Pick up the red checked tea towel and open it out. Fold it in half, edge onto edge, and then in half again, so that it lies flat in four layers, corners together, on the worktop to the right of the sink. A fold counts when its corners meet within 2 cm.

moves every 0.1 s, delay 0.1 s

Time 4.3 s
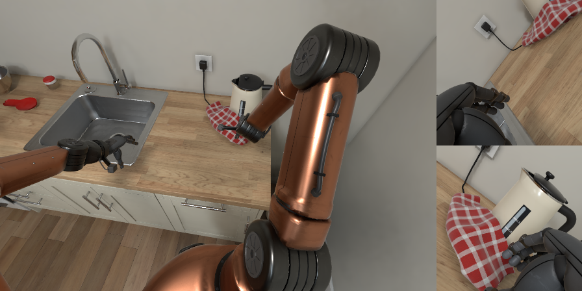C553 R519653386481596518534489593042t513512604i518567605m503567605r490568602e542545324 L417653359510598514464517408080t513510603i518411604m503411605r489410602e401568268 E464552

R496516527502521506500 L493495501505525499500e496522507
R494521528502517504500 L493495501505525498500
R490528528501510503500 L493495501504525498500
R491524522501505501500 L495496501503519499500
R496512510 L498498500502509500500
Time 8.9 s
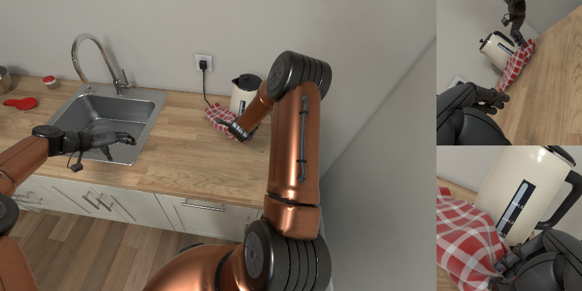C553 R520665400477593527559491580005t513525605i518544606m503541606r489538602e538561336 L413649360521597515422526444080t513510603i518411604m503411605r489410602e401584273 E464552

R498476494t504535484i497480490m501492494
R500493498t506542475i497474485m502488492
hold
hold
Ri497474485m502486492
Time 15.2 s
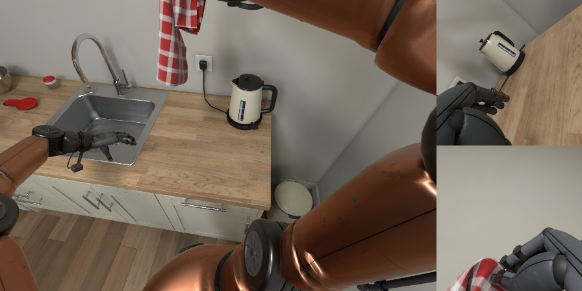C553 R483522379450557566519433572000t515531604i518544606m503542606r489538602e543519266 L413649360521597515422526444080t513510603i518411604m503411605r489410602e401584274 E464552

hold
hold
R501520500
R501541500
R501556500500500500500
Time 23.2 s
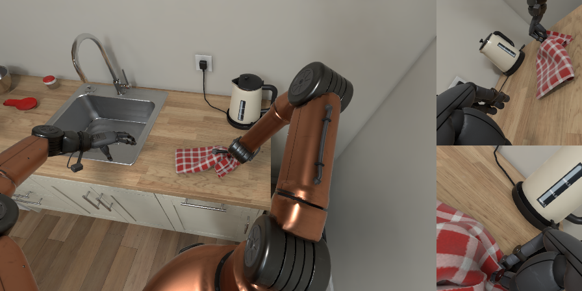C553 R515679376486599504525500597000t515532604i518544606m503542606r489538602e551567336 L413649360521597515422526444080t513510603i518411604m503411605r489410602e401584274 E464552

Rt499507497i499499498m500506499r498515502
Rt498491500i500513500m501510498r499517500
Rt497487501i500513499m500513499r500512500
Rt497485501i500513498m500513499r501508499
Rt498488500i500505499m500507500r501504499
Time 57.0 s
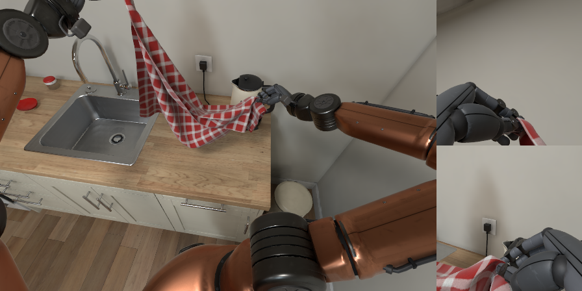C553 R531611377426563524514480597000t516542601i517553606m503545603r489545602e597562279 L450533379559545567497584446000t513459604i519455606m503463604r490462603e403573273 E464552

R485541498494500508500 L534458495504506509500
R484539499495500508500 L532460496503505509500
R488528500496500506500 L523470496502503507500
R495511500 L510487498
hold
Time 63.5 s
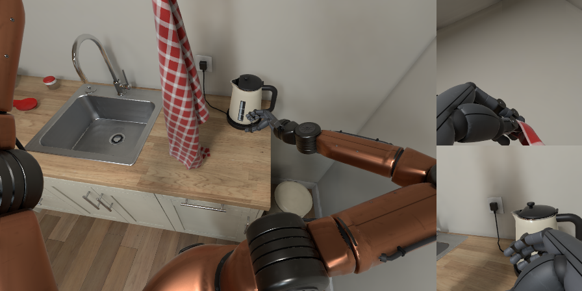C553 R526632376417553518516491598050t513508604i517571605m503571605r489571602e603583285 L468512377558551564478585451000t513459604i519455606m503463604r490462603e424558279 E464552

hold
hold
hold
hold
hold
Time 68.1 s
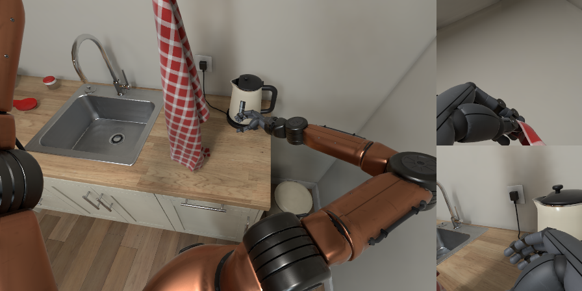C553 R518643385412547497494496600050t513508604i517571605m503571605r489571602e599598301 L468512377558551564478585451000t513459604i519455606m503463604r490462603e424558278 E464552

R478524524497484504500
R478526525497484504500e463527541
R478525524497485504500e456522543
R479522522498486504500e452520538
R487513513499492502500
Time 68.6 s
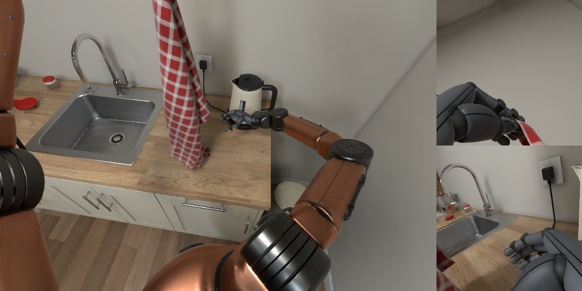C553 R507654397414540469466499594050t513508604i517571605m503571605r489571602e580613324 L468512377558551564478585451000t513459604i519455606m503463604r490462603e425558279 E464552

R496504504
hold
hold
hold
hold
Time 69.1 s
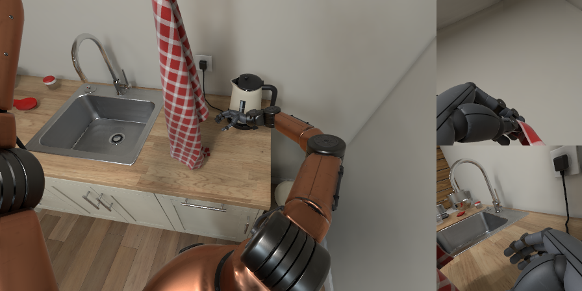C553 R502659401416537460457500590050t513508604i517571605m503571605r489571602e572616330 L468511377558551564478585451000t513459604i519455606m503463604r490462603e425558279 E464552

hold
R501499500
hold
R500500500
hold
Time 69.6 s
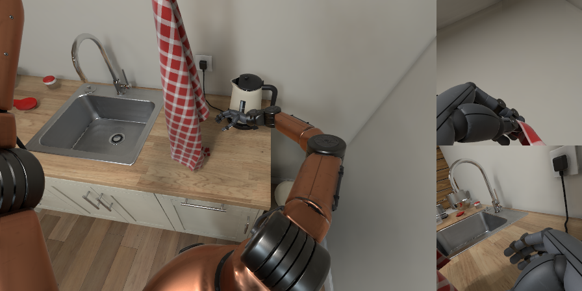C553 R503659402416537460457500590050t513508604i517571605m503571605r489571602e572616330 L468511377558551564478585451000t513459604i519455606m503463604r490462603e425558279 E464552

hold
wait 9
R484500498499496501500t500505500i500494500m500495500r500495500e489499507
R468500496498493503500e478501514
R462500496498493504500t500505500m500495500r500495500
R464501496498493503500t500504500i500496500m500495500r500495500
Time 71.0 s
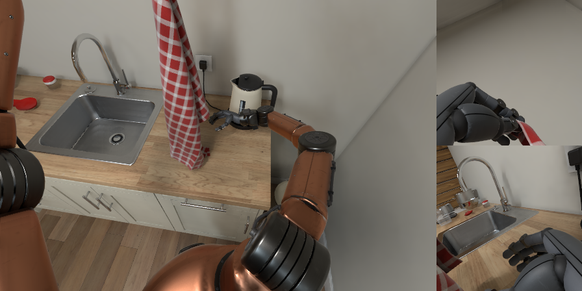C553 R496659401418535455452500588043t513511604i517567605m503567605r489568602e567616333 L468511377558551564478585451000t513459604i519455606m503463604r490462603e425558279 E464552

R466502496498493503500t500504500i500496500m500495500r500495500e471504513
R466503496498493503500i500498501m500499500r500497500e466499516
R466502496498492503500t501517497i500491499m500496499e462496514
R467501497498493503500t500506499i500497500m500498500e460497513
R480500498499496502500t500498500i501501500m500499500e474498507
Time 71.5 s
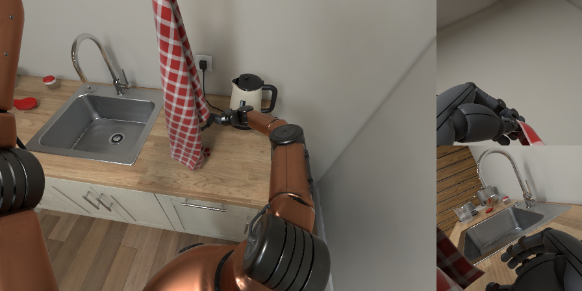C553 R475660398424527441439500579024t513523604i517559605m503561605r489562602e550618340 L468511377558551564478585451000t513459604i519455606m503463604r490462603e425558279 E464552

R494499499e491500503
Re499500501
hold
hold
hold
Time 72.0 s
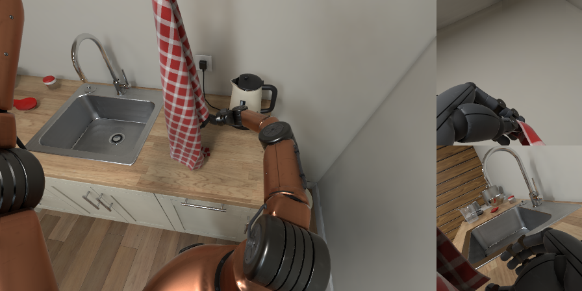C553 R471660398425526440437500578031t513518604i518562605m503561605r489562602e543617342 L468511377558551564478585451000t513459604i519455606m503463604r490462603e425558279 E464552

hold
hold
hold
hold
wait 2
R492501496
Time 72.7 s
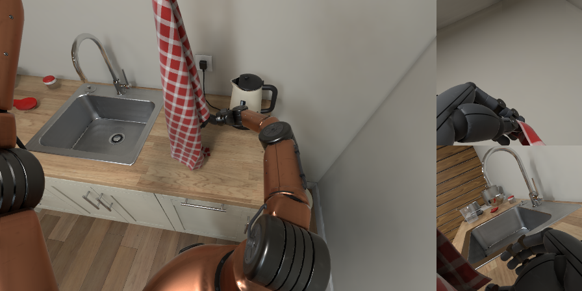C553 R471660398425526440437500578031t513517604i518562605m503561605r489562602e543617342 L468511377558551564478585451000t513459604i519455606m503463604r490462603e425558279 E464552

R485502492
R484502489
R486503488
R487503488
R489503489
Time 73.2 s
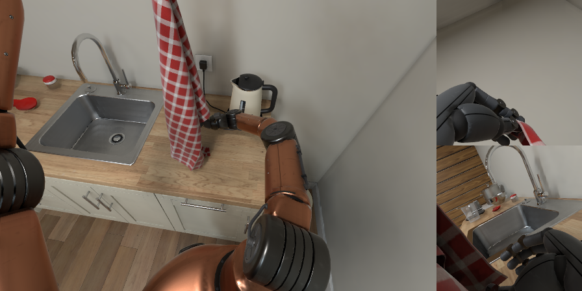C553 R464662393425526440438500578031t513517604i518562605m503561605r489562602e544616342 L468511377558551564478585451000t513459604i519455606m503463604r490462603e425558279 E464552

R493502493
R498500497
hold
hold
hold
hold
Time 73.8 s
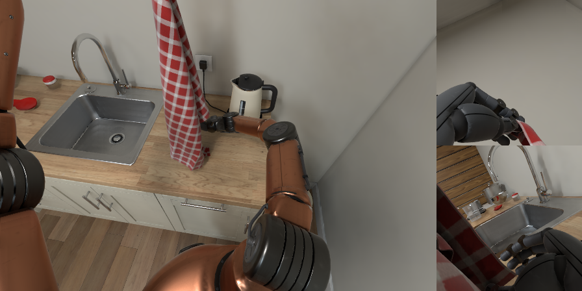C553 R462663391424526440438500578031t513517604i518562605m503561605r489562602e546616342 L468511377558551564478585451000t513459604i519455606m503463604r490462603e425558279 E464552

Ri500499500m500499500r500498500
Rt500504500i500495500m500495500r500494500
hold
Rt500504500i500495500m500495500r500494500
Rt500503500i500495500m500495500r500494500
Rt500503500i500495500m500495500r500494500
Rt500503500i500495500m500495500r500494500
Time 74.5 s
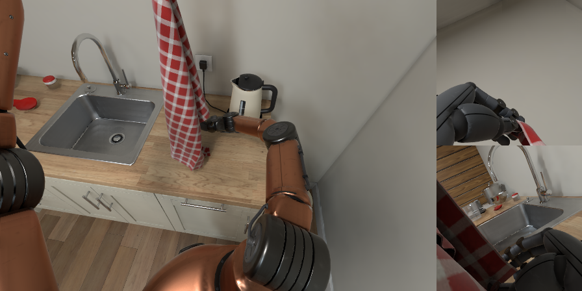C553 R462663391424526440438500578020t513522604i518555605m503554605r489554602e546616342 L468511377558551564478585451000t513459604i519455606m503463604r490462603e425558279 E464552

Rt500504500i500495500m500495500r500494500
Ri500495500m500495500r500494500
Rt499504500i500495500m500495500r500494500
Rt499504500i500495500m500495500r500494500
Rt500504500i500494500m500495500r500494499
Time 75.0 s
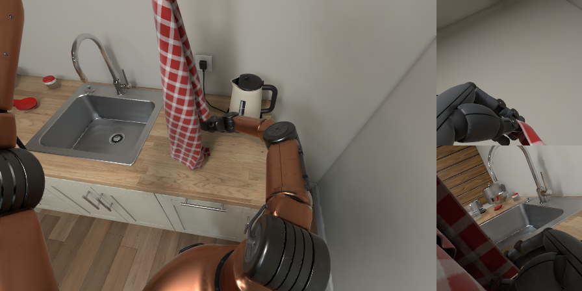C553 R462663391424526440438500578007t513527604i518547606m503547605r489545603e546616342 L468511377558551564478585451000t513459604i519455606m503463604r490462603e425558279 E464552

Rt500504500i500494499m500495500r500494499
Rt500504500i500494498m500495500
Rt500504500i499495498m500495500
Rt500505500
Rt500507499
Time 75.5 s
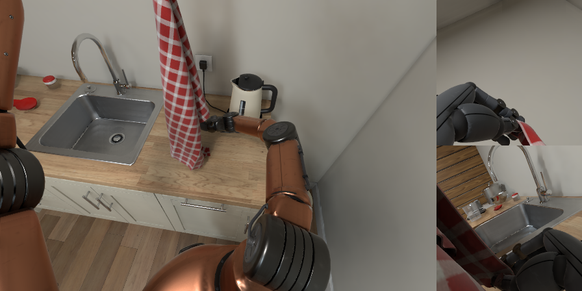C553 R462663391424526440438500578000t512530605i518542605m503540606r489538602e546616342 L468511377558551564478585451000t513459604i519455606m503463604r490462603e425558279 E464552

Rt501502499
Rt501502499i500496499
Rt503520492i499492496m501493496
Rt505534483i498484492m502489494
Rt507543473i497479487m502487491
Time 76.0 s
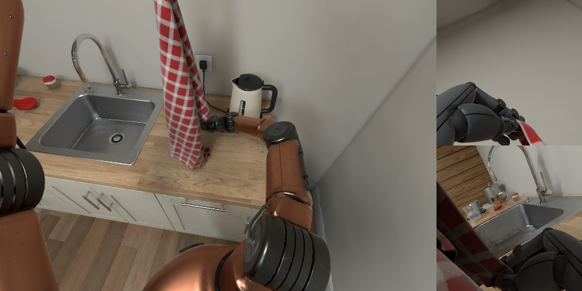C553 R462663391424526440438500578000t512530605i518541605m503539606r489538602e546616342 L468511377558551564478585451000t513459604i519455606m503463604r490462603e425558279 E464552

Rt507540474m502488492
Rt507537475i497478487
hold
hold
hold
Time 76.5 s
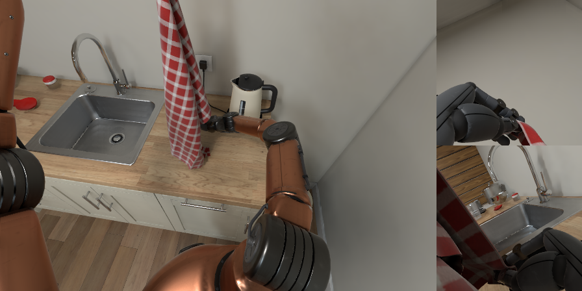C553 R462662391425526440438500578000t512536603i518541605m504538605r489538602e546616342 L468511377558551564478585451000t513459604i519455606m503463604r490462603e425558279 E464552

hold
hold
hold
hold
hold
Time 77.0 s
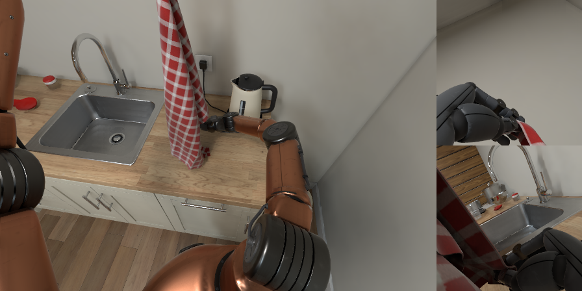C553 R462662391425526440438500578000t512536603i518541605m504538605r489538602e546616342 L468511377558551564478585451000t513459604i519455606m503463604r490462603e425558279 E464552

hold
hold
hold
hold
hold
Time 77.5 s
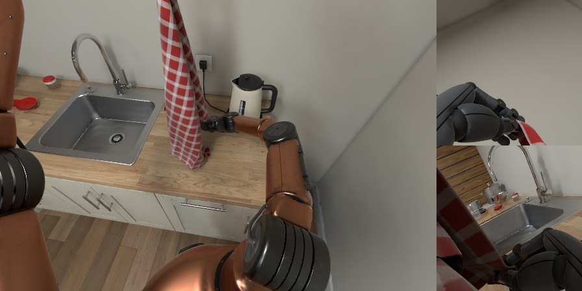C553 R462662391425526440438500578000t512536603i518541605m504538605r489538602e546616342 L468511377558551564478585451000t513459604i519455606m503463604r490462603e425558279 E464552

hold
hold
R503498500501501500500 L499500500
R522491504504507497500 L491504503500497501500
R542482507506512494500 L483508507499494501500
R552477506508514492500 L481510508499494501500
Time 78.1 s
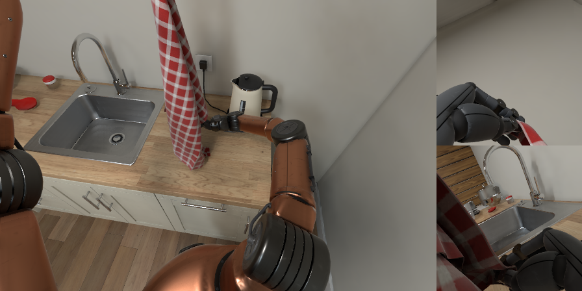C553 R468660392421531446443499582000t512537603i518541605m504538605r489538602e551614341 L465513378555552565479584450000t513459604i519455606m503463604r490462603e425558278 E464552

R553476505508514492500 L481512509499494501500
R550472504508513492500 L479514510499494501500
R546468503508512491500 L478515509499494502500
R545465500508511490500 L477517508498494502500
R544463497507510490500 L477518508498494501500
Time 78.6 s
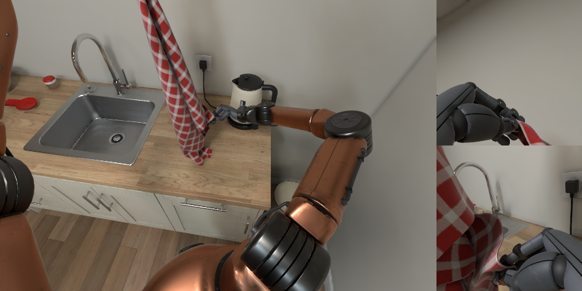C553 R496645395418550473465493594000t512537603i518542605m504537605r489538602e577594328 L453521384546555570483583446000t513459604i519455606m503463604r490462603e420561278 E464552

R542463495507510489500 L477519509498494502500
R540464495507510489500 L476521510498494502500e493510502
R540465496507510489500 L476520510498494502500
R540464496508510489500 L476520511498494502500
R539461494508510489500 L475522511499494501500
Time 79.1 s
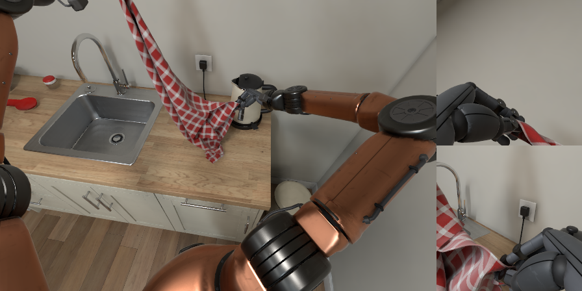C553 R517628394426568495481486597000t512537603i518542605m504537604r489538602e587569310 L441531389537558572487580442000t513459604i519455606m503463604r490462603e416565278 E464552

R538458493507510489500 L474526510499494501500
R535456493506510488500 L472530510498493502500
R532454494506510487500 L472532510499492502500
R529455494506510487500 L473532510499493501500
R526456493505510488500t506535476 L473532511499493501500
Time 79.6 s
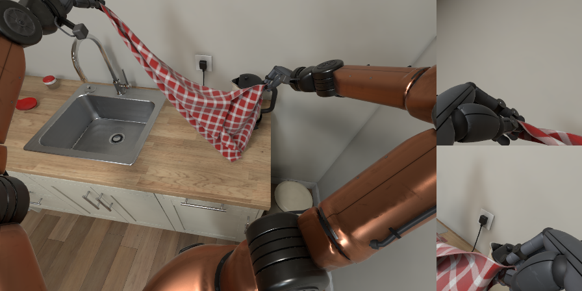C553 R540602391448583520497475597000t512537603i518542605m504537604r489538602e581545290 L425548396525561575492578438000t513459604i519455606m503463604r490462603e411571277 E464552

R524459492504509488500 L475531511500493501500
R524463492504509489500e474476475 L476529510500494501500
R523463493505509489500e480482476 L477529510499494501500
R523462493505509489500e481485478 L478528508499493501500e498516504
R522463493504509489500e481488480 L478528506500493501500e497516502
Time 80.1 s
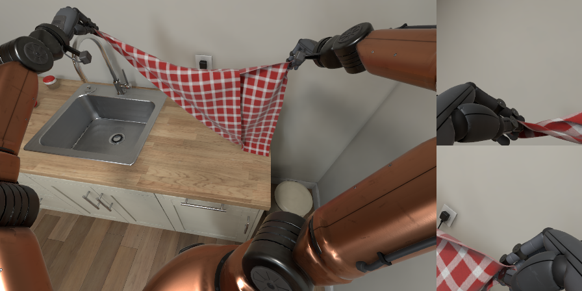C553 R553581387472590534507466594000t512537603i518542605m504537604r489538602e566529276 L411565402515563577499577437000t513459604i519454607m503463604r490462603e409579279 E464552

R514475495503506492500 L484520504500496501500e499510502
R505489498 L493507501
hold
hold
hold
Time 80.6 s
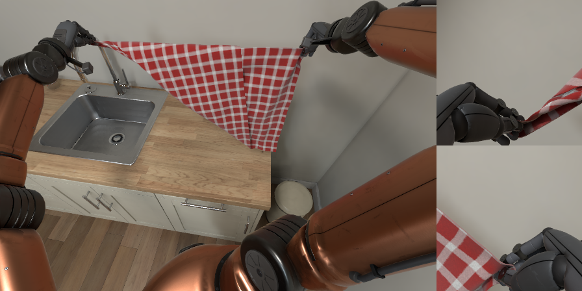C553 R558572386483591539510463592000t512537603i518542605m504537604r489538602e560525270 L406572404511563577501577437000t513458604i519454607m503463604r490462603e408584279 E464552

hold
hold
hold
hold
hold
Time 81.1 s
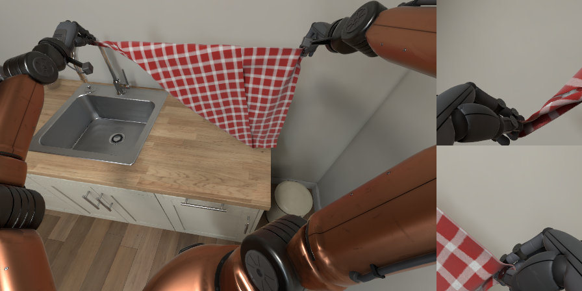C553 R558572386483591539510462592000t513537603i518542605m504537604r489538602e560525270 L406572404511563577501577437000t513458604i519454607m503463604r490462603e408584279 E464552

hold
hold
hold
hold
hold
